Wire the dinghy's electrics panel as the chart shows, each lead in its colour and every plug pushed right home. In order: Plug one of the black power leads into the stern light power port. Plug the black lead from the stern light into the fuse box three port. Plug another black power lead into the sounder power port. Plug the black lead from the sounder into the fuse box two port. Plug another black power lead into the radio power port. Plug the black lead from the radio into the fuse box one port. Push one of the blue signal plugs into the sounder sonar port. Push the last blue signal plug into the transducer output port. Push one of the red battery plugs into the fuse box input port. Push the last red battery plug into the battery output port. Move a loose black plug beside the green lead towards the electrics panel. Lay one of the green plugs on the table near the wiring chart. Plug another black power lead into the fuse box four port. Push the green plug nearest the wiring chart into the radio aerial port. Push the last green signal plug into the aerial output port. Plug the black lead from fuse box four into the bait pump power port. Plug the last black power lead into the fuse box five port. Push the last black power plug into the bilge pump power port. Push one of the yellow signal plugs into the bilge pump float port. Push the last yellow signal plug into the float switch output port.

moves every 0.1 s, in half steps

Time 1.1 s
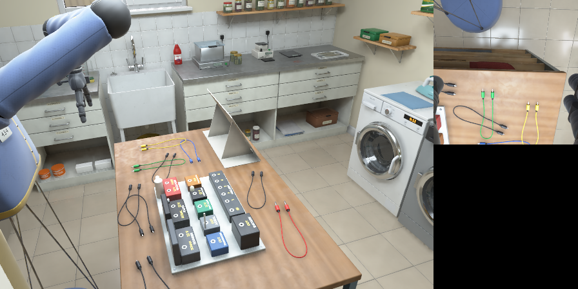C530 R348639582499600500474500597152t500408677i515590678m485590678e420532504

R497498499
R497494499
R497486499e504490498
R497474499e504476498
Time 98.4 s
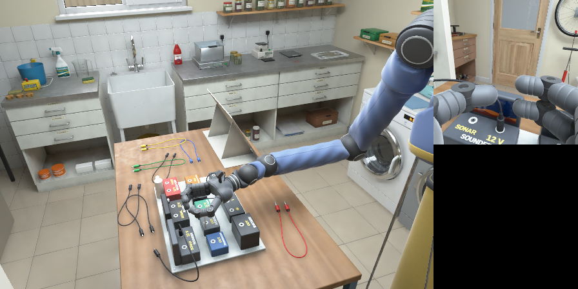C530 R470676457417510445445497583018t500479659i515520660m485519660e644677545

R490400494533504508500
R486392489539508507500
R485392487543508506500
R483394488545508505500e409466531
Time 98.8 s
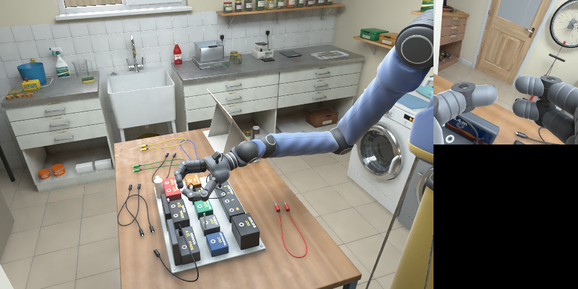C530 R466654455414522454450469581018t500479659i515520660m485519660e632672551

R480400487545510500500e393460528
R476404483546510498500e377454518
R469420482542508495500e366446508
R464436482539508490500
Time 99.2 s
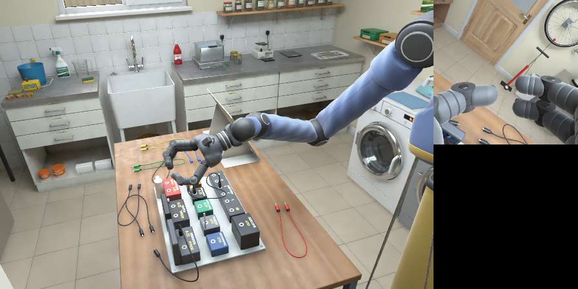C530 R460636452412536470454445569018t500479659i515520660m485519660e606663555

R465450484534508488500e362434492
R466466485527504487500e378432491
R469478486522502487500e388440477
R470484488520502486500e398458452
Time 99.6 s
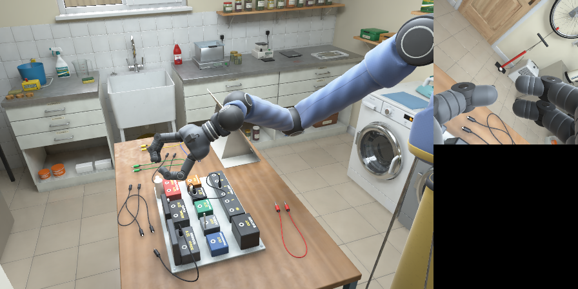C530 R451630449415549482451436559018t500479659i515520660m485519660e579648554

R471490487517500485500e410474430
R473492486517500485500e416478423
R476498487516500483500e417470427
R476498487514498484500e420452446
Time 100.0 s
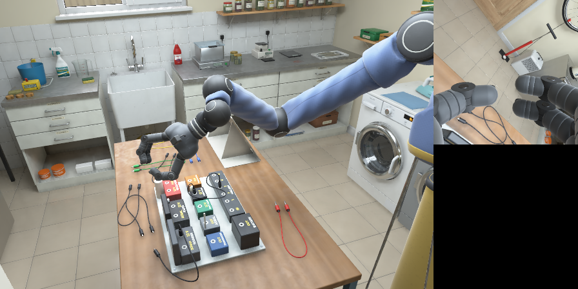C530 R445630447420559488444434551018t500479659i515520660m485519660e561642541

R478498486514496484500e414410489
R481502489514496484500e415374522
R482506495514496484500e426364532
R485512496514496482500e440378523
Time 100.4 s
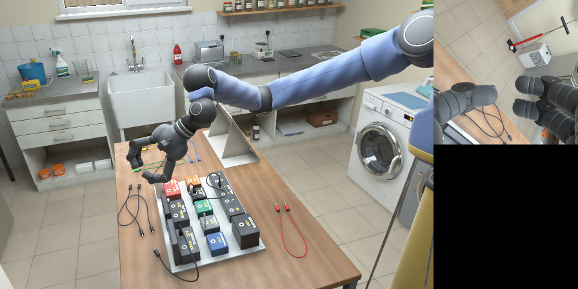C530 R440632445427568493437435542018t500479659i515520660m485519660e543618543

R487514495512494483500e452396512
R487516491512492483500e460414500
R487516491512492483500e464422495
R488516493512492483500e468430489
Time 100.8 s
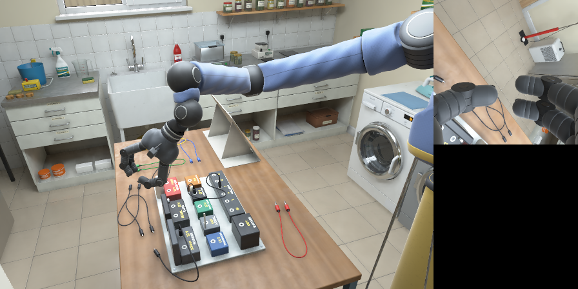C530 R436637444435576497427440533018t500479659i515520660m485519660e533598543

R488520493512490483500e472442485
R490528494514488482500e478460482
R492536493513486480500e481476476
R492540493513484480500e483486470
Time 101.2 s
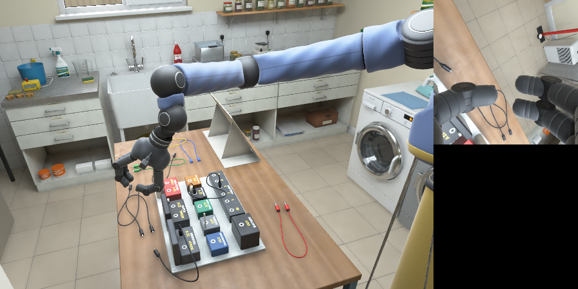C530 R433645443447585500417448520018t500479659i515520660m485519660e528588538

R492542493514482482500e483484470
R494550492514480482500e482478473
R495560494514476480500e481474469
R494570496515470477500e480474463
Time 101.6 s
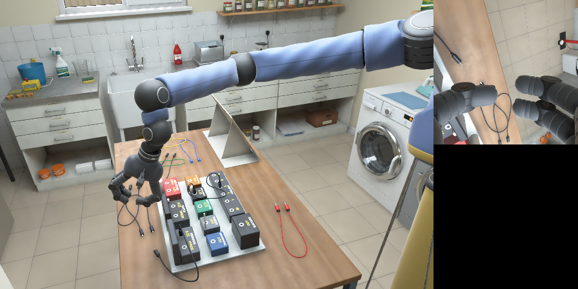C530 R431659441460592502408460499018t500479659i515520660m485519660e523583531

R493580495515466475500e478470455
R491600495513460471500e477482440
R487608497509458469500e477506422
R489610496506460466500
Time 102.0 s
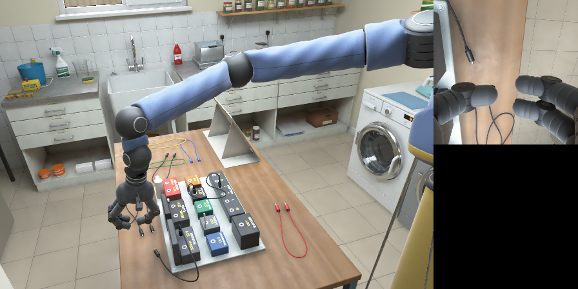C530 R428683440483598502407484468018t500479659i515520660m485519660e518579518

R490600494502466468500e486534389
R496578495499474476500e485514396
R498550496498482483500
R500520500
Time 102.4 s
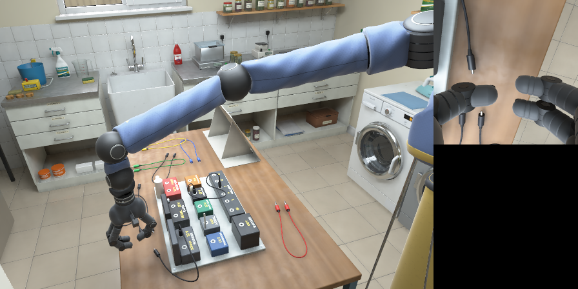C530 R427699439501600500412500452018t500479659i515520660m485519660e515583498

R504504500499498498500
hold
hold
R504496498501500502500
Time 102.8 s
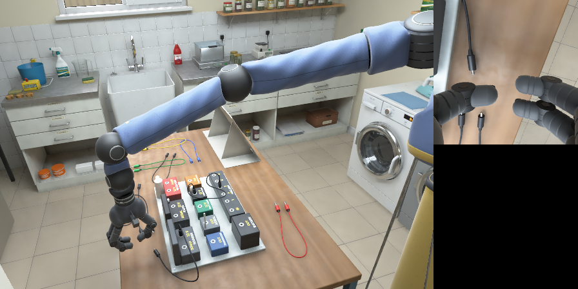C530 R427699440501600499412500452018t500479659i515520660m485519660e515583497

hold
R507502496t500492500i500507500m500508500
R514516488500498500500t500484501i500516502m500516502
R521524483t500482508i500523515m500524515
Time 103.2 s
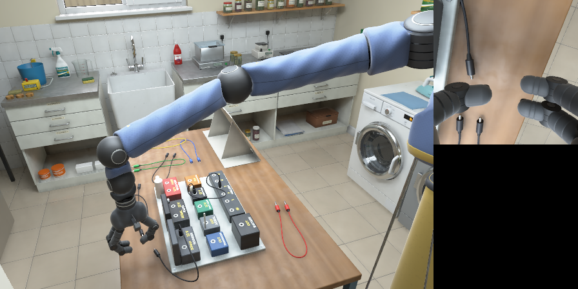C530 R428702438500600500413500451037t500469659i515529661m485529661e515585496

R522526480500498500500t500475517i500521516m500521516
R517520485t500473516i500523513m500523513
R510508493t500470509i500523505m500523505
Rt500478503i500525503m500525503
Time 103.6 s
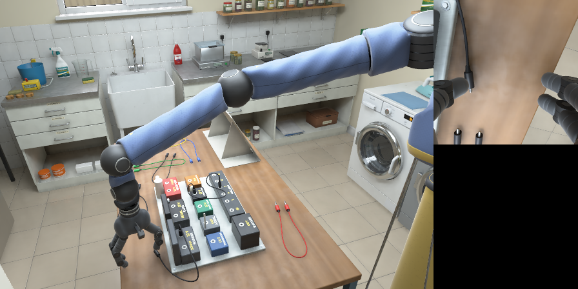C530 R430706435500600500413500450100t500436677i515558677m485558677e516587495

Ri500518501
Rt500494499
hold
Rt500498500
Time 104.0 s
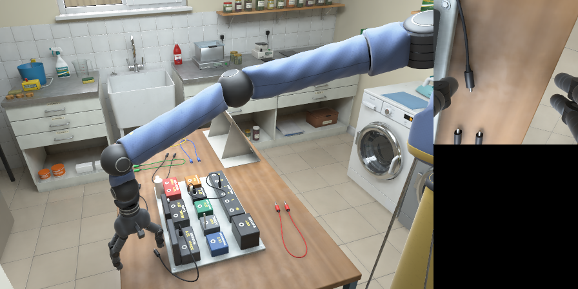C530 R430706435500600500413500450122t500427677i515572678m485572678e516587495

Ri500501500
Rt500499500
R506502499
R506516499
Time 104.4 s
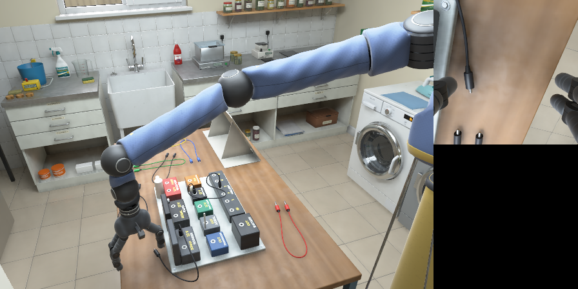C530 R430707435500600500413500450124t500426677i515572678m485572678e516588495

R504528500
R502530499
R496522495
R487508486
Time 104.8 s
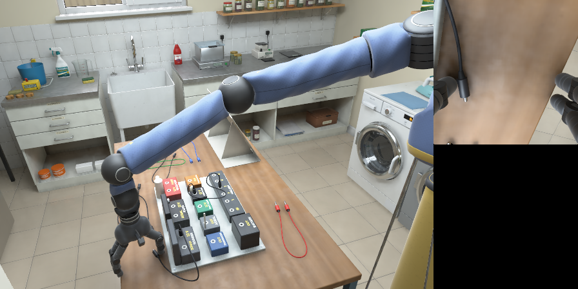C530 R429713434501600500413501450124t500426677i515572678m485572678e517591490

R479496484
R476494483
R477496485
R480496486
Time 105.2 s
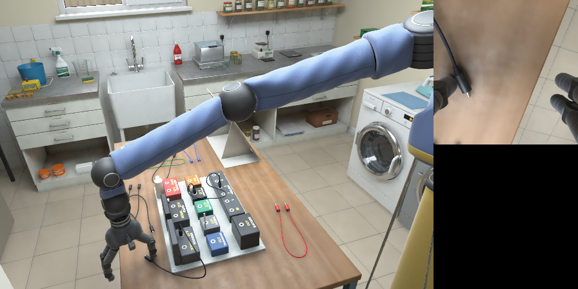C530 R423714431501600499413501450124t500426677i515572678m485572678e516591476

R488494488
hold
R507494501
hold
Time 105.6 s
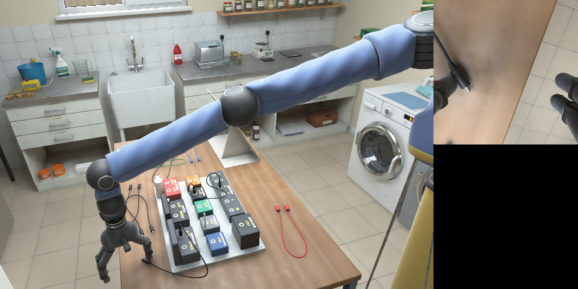C530 R420713430501600499413500450124t500426677i515572678m485572678e517591467

hold
hold
hold
hold
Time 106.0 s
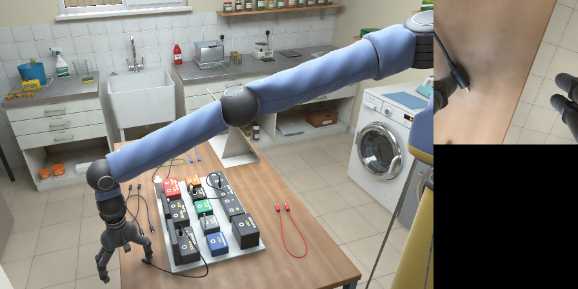C530 R420713429500600500413500450124t500426677i515572678m485572678e517591467

Re509512464
hold
R513496503e512514461
Re512514461
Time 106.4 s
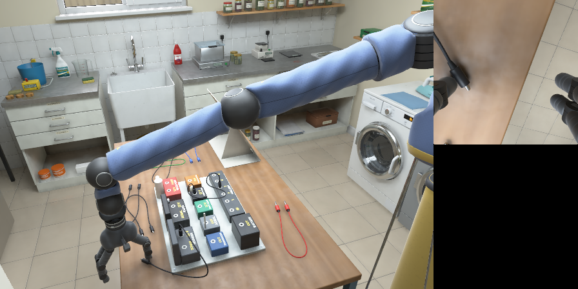C530 R420713430500600500413500450124t500426677i515572678m485572678e518593466

hold
Re509512469
hold
Re507512479
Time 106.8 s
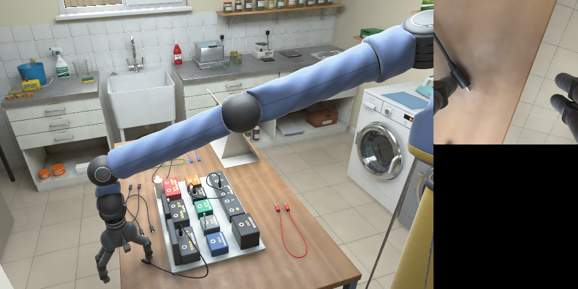C530 R420713429501600500413500450124t500426677i515572678m485572678e519595465

hold
Re505510488
hold
Re505510491
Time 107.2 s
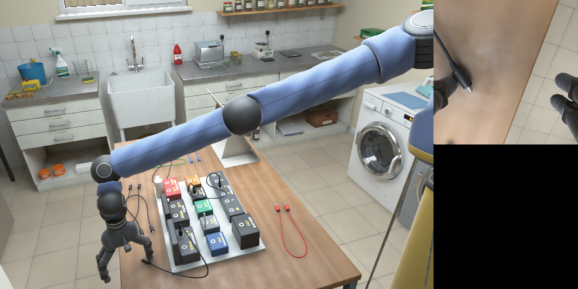C530 R420713430501600500413500450124t500426677i515572678m485572678e520599468

Re505512493
Re505512488
Re505510491
Re506514495
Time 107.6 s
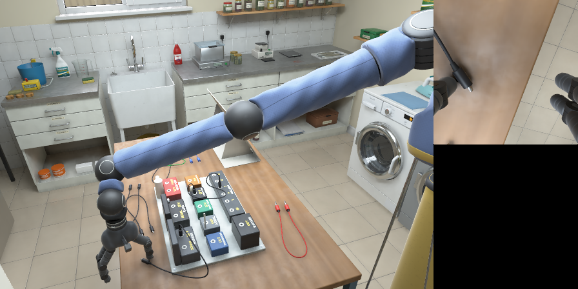C530 R421713430501600500413500450124t500426677i515572678m485572678e521604471

Re506514495
Re507514492
Re508516494
Re510520493
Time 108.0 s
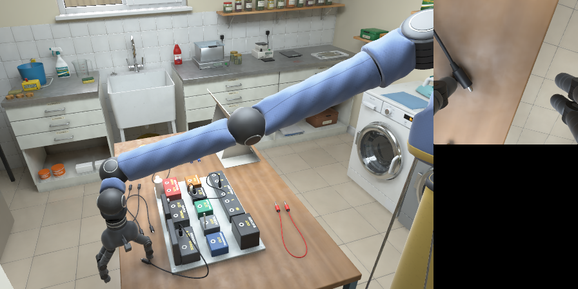C530 R421713430501600500413500450124t500426677i515572678m485572678e524610472

Re513524494
Re513524494
R506496499e513526491
Re516528492
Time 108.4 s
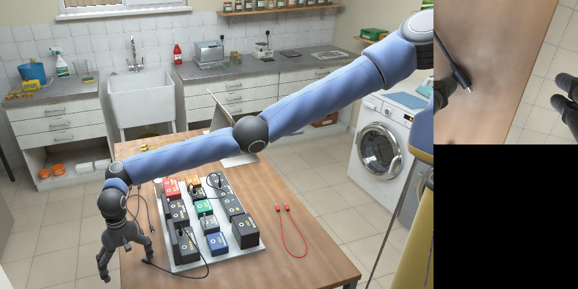C530 R421713430501600499413500450124t500426677i515572678m485572678e527617472

Re516528492
Re518530491
Re519532489
Re519530489
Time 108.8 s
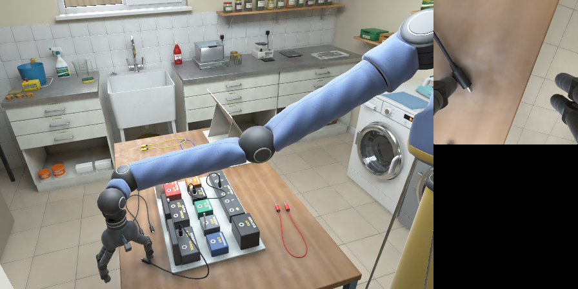C530 R421713430501600499413500450124t500426677i515572678m485572678e532625470

Re521530488
Re521528488
Re519524489
Re518522491
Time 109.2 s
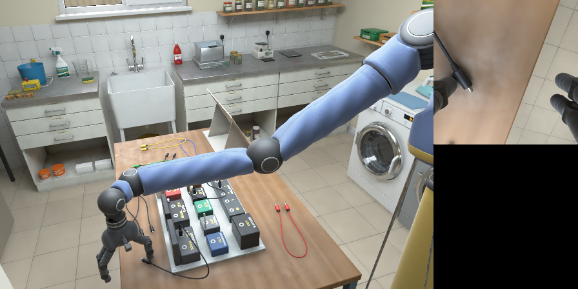C530 R421713430501600499413501450124t500426677i515572678m485572678e538634466

Re516520492
Re511514495
hold
hold
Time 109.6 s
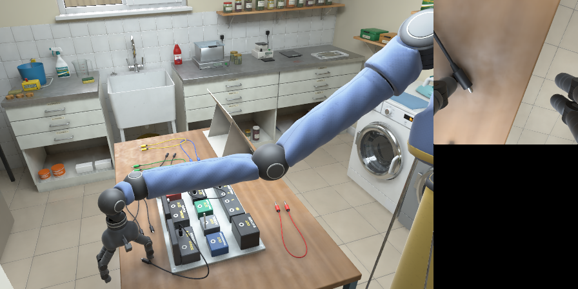C530 R421713430501600499413500450124t500426677i515572678m485572678e542639464

hold
R514474506501498502500t500503500i500498500m500499500
R524456513501494502500t500512500i500489500m500490500
R526460512499484503500t500512500i500488500m500489500
